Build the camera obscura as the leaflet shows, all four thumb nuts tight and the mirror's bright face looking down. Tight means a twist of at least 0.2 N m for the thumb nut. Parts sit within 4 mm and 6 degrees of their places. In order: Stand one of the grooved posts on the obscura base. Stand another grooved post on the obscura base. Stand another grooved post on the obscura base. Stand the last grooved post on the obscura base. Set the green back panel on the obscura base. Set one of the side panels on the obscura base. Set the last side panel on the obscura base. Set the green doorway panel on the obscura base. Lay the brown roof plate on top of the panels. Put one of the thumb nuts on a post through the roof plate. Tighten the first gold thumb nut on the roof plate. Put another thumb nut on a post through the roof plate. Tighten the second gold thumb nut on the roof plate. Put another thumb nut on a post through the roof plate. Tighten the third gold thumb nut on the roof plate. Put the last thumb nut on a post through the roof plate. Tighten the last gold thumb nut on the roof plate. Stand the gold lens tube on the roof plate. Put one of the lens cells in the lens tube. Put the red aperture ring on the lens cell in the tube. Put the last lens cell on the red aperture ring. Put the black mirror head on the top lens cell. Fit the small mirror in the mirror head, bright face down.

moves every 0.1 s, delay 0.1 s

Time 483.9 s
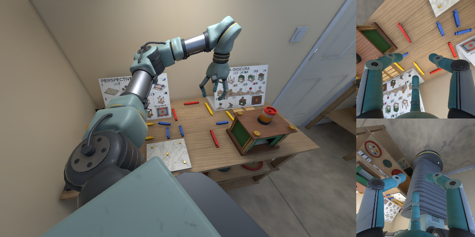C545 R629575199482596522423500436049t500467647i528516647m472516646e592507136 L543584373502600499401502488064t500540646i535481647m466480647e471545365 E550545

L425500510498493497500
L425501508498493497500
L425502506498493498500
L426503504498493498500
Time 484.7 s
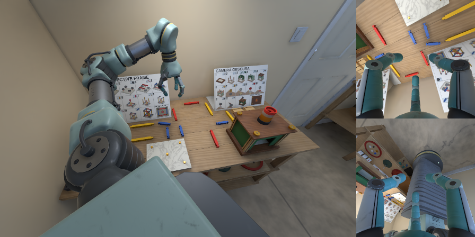C545 R630575199481596522423500436049t500467647i528516647m472516646e592507136 L493586379510599496405508471064t500540646i535481647m466480647e426552355 E550545

L424504498498492500500
L424504496499493500500
L425506496499493501500
L426508496499493501500
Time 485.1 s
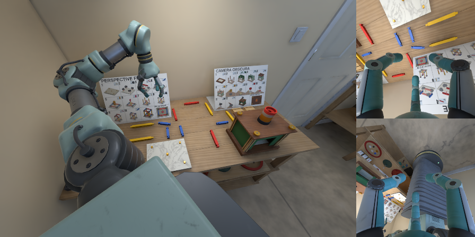C545 R630575199481596522423500436049t500467647i528516647m472516646e592507136 L469587380512599495408509463064t500540646i535481647m466480647e410556344 E550545

L427511497499492502500
L427514499500492502500e467498461
Re501499501 L428516500500493502500e471495461
L428517501500493502500e475495463
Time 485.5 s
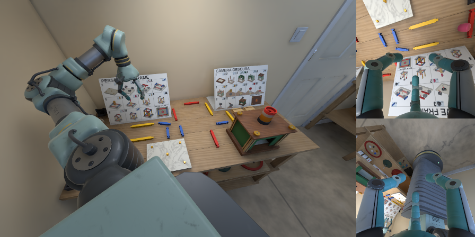C545 R630575199481596522423500436049t500467647i528516647m472516646e592507136 L448590379511599495410508456064t500540646i535481647m466480647e397558331 E550545

L430518503500494503500e481497470
L434518504501494503500
L439519505501494503500
L443521505501494503500
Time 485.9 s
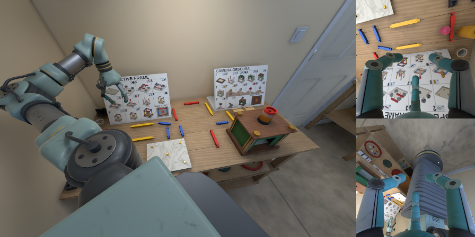C545 R630575200481596522423500436049t500467647i528516647m472516646e592507137 L422597380509599495414506449064t500540646i535481647m466480647e390556321 E550545

L446521504501495503500
L448522504501495503500
L451522504501495503500
L453523504501495503500
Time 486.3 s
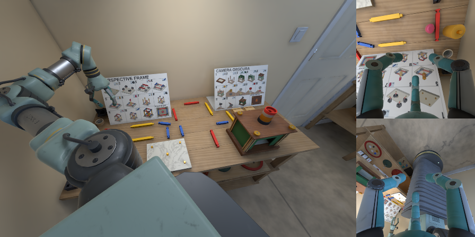C545 R630575200481596522423500436049t500467647i528516647m472516646e592507137 L406603382507600496417504444064t500540646i535481647m466480647e388557316 E550545

L455523504501496503500e500511498
L457524504501496503500
L460524505501496503500
L462526506
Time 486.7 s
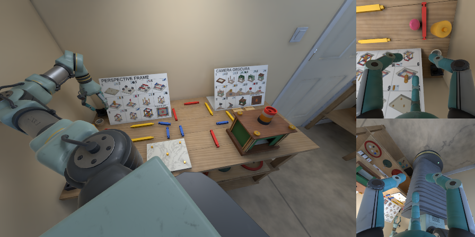C545 R630575200481596522423500436049t500467647i528516647m472516646e593507137 L389612384504600498420502440064t500540646i535481647m466480647e388560315 E550545

L465529506501497502500
L468531506502497502500
L471533506502497502500
L475533505501497502500
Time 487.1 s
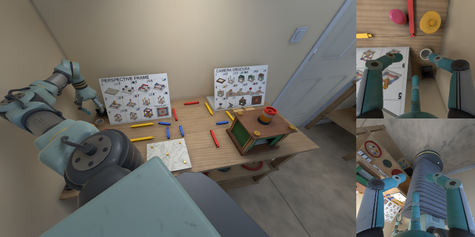C545 R630575200481596522423500436049t500467647i528516647m472516646e593507137 L378622386502600498423501437064t500540646i535481647m466480647e389563318 E550545

L479534505501498502500
L484534506
L490529505501499501500
L494522503
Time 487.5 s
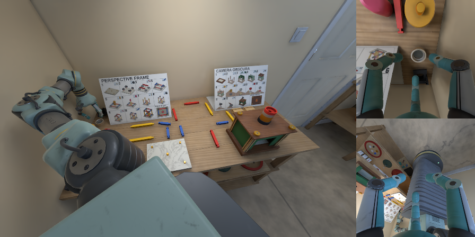C545 R630575200481596522423500436049t500467647i528516647m472516646e593507137 L371632388501600499424500435064t500540646i535481647m466480647e392568322 E550545

L498513501
L499507500
hold
hold
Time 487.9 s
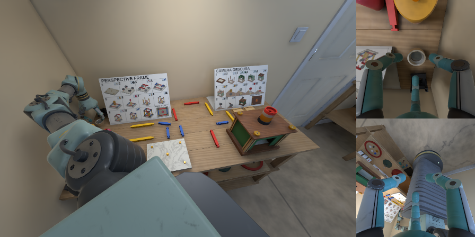C545 R630575200481596522423500436049t500467647i528516647m472516646e593507136 L369640389500600499425500434064t500540646i535481647m466480647e394571325 E550545

L500499499
hold
L500499499
hold
L500503499e502507500
L499510499
L499517498
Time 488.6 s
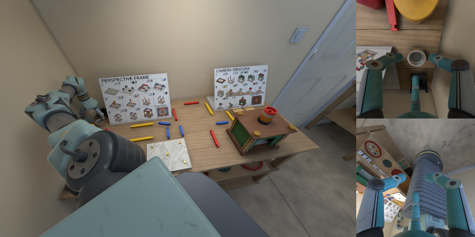C545 R630575200481596522423500436049t500467647i528516647m472516646e593507137 L369640389500600500425500434064t500540646i535481647m466480647e395572325 E550545

L499521498
L500520499
L500517499
L500511499
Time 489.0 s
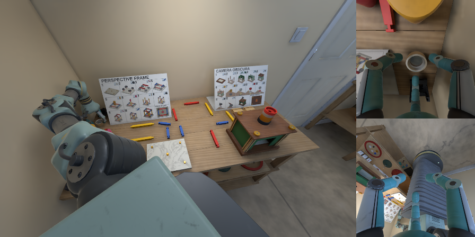C545 R630575200481596522423500436049t500467647i528516647m472516646e593507137 L369647389500600499425500434064t500540646i535481647m466480647e396576326 E550545

L500506499
L500502499
hold
L500499499
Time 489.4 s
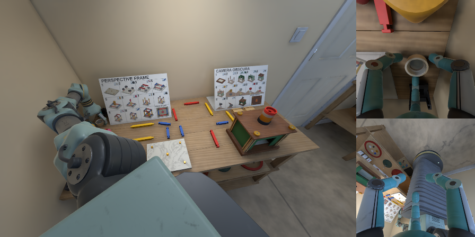C545 R630575200481596522423500436049t500467647i528516647m472516646e593507137 L369650389500600499425500434064t500540646i535481647m466480647e397578327 E550545

hold
Lt500496500i496502500m504503500
hold
Lt500496500i496502500m504503500
Lt500496500i496502500m504502500
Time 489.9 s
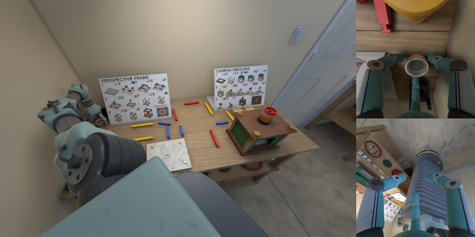C545 R630575200481596522423500436049t500467647i528516647m472516646e593507137 L369650389500600500425500434058t500537646i532482647m468482647e397578327 E550545

Lt500496500i496502500m504502500
Lt500496500i496502500m504502500
Lt500496500i496502500m504502500
Lt500501500i496502500m501500500
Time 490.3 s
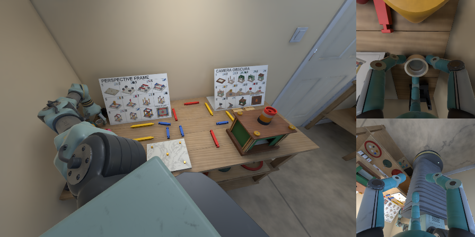C545 R630575200481596522423500436049t500467647i528516647m472516646e593507137 L369650389500600500425500434048t500533646i527484647m472484647e397578327 E550545

L500497499i499501500
L500494499t500495499i494503498m507504498
L500488499t500489497i488507495m513508495
L500481499t500485496i483509493m518510493
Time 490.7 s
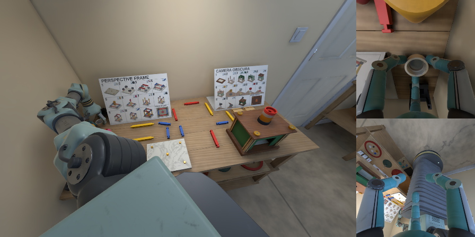C545 R630575200481596522423500436049t500467647i528516647m472516646e593507137 L369650389500600500425500434045t500532646i526485646m474484647e397578327 E550545

L500476499i484509493
L500474498m516510493
L500477498
hold
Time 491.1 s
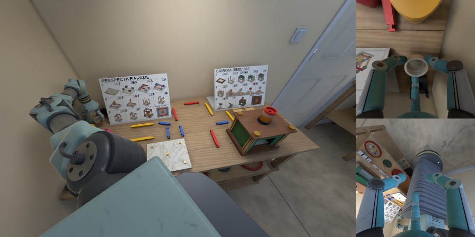C545 R630575200481596522423500436049t500467647i528516647m472516646e593507137 L369643389500600500425500434043t500531646i525486646m475485646e395574325 E550545

hold
hold
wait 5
L501498499
hold
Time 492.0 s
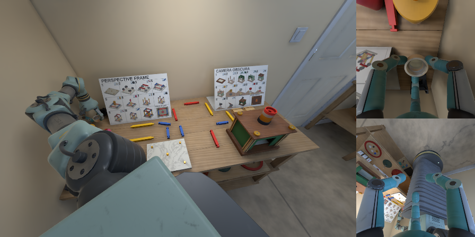C545 R630575200481596522423500436049t500467647i528516647m472516646e593507137 L369641389500600500425500434043t500531646i525486646m475485646e395572325 E550545

hold
hold
L501491497
L504483495
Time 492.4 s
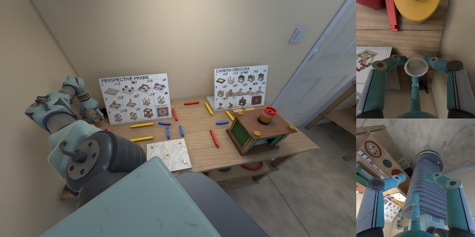C545 R630575200481596522423500436049t500467647i528516647m472516646e593507137 L369641389500600500425500434043t500531646i525486646m475485646e395572325 E550545

L509473492
L514465489499501500500e487485483
L520458488498502499500e488482484
L525454487497503499500e490480487
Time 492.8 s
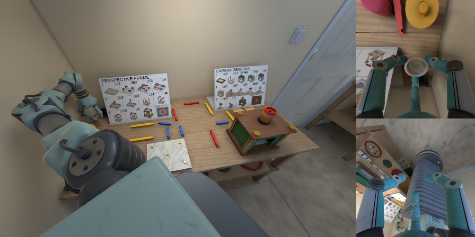C545 R630575199482596522423500436049t500467647i528516647m472516646e593507137 L372632387500600499424499435043t500531646i525486646m475485646e392569321 E550545

L529452487496504498500
L532452487495505498500
L534454487494506498500
L537455487494506498500
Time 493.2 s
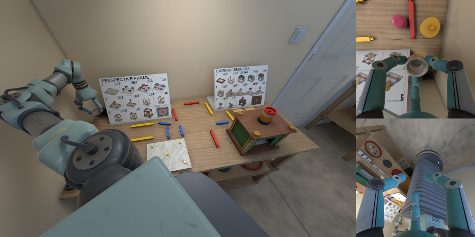C545 R630575200481596522423500436049t500467647i528516647m472516646e593507137 L382618383501600495421498438043t500531646i525486646m475485646e389562316 E550545

L539456487494506498500
L542457488494507497500
L544457489495508497500e504479505
L546457489495509497500i484508494e506479508
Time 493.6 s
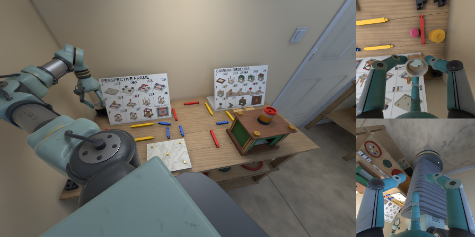C545 R630575200481596522423500436049t500467647i528516647m472516646e593507137 L394604379503599488417496444043t500531646i525486646m475485646e388553316 E550545

L549457491497510497500e507482510
L552458493498511498500e509477511
L556460496502514499500e510478512
L557463498505515500500
